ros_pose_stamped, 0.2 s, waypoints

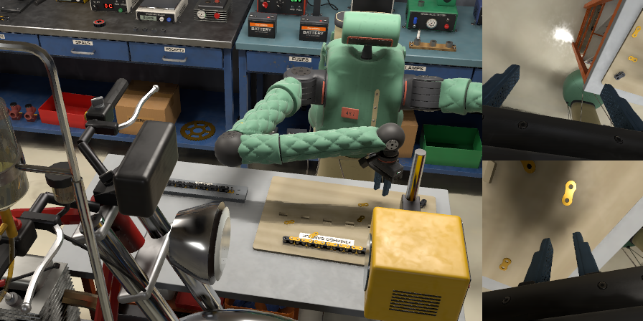R 583 54 70, 0 0 -100, -76 -65 0, 28. L 647 428 278, 0 0 -100, 0 -100 0, 110. Base. Camera 2142 -201 1342, -79 -11 -60, -12 99 -1
right_pose: {position: {x: 0.5834, y: 0.0540, z: 0.0697}, orientation: {x: 0.909, y: -0.417, z: 0.001, w: 0.001}}
right_gripper: {position: 0.0284}
left_pose: {position: {x: 0.6470, y: 0.4276, z: 0.2784}, orientation: {x: 1.000, y: 0.000, z: -0.001, w: 0.001}}
left_gripper: {position: 0.1100}
base: {forward: 0.0000, left: 0.0000, turn_left: 0.000}

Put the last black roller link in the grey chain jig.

right_pose: {position: {x: 0.5827, y: 0.1043, z: 0.0694}, orientation: {x: 0.924, y: -0.383, z: 0.000, w: 0.001}}
left_pose: {position: {x: 0.6470, y: 0.4272, z: 0.2784}, orientation: {x: 1.000, y: 0.000, z: -0.001, w: 0.000}}
